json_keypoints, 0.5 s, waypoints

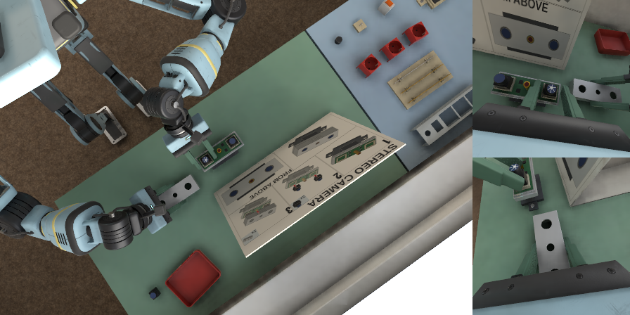R 569 49 23, 7 65 -76, 99 -10 0, 48. L 550 180 79, 69 -7 -72, -10 -100 0, 40. Base. Camera 650 206 992, -5 4 -100, 65 76 0
{"right": {"points": [560.4, -28.7, 113.8, 534.9, 52.8, 23.0, 602.2, 45.8, 23.0]}, "left": {"points": [467.4, 187.4, 165.4, 547.5, 149.6, 79.0, 553.3, 209.4, 79.1]}, "base": [0.0, 0.0, 0.000]}

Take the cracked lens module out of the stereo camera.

{"right": {"points": [560.3, -28.6, 113.6, 520.0, 54.4, 22.8, 616.9, 44.3, 22.8]}, "left": {"points": [467.2, 187.5, 165.5, 549.2, 169.6, 79.2, 551.1, 189.6, 79.2]}, "base": [0.1, 0.1, 0.000]}
